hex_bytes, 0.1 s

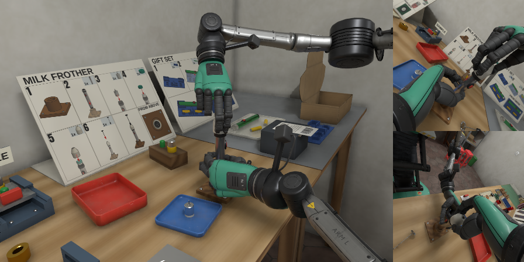R 48 213 632, -1 100 0, 5 0 -100, 23, tips 14 28 124, 23 65 125, 6 66 125, -10 43 56, -22 42 51. L 49 295 627, -6 18 98, 100 0 6, 16, tips 16 -32 124, 24 -63 125, 7 -63 125, -9 -40 58, -21 -40 52. Base. Camera 383, -1 34 94, 100 2 0

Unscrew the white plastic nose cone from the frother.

8007FF7F3800800800EAA800800800800800800800800800800800800800800800800800800800800800FCE8008008008008008008008008008008008007FA7F17F0800800800
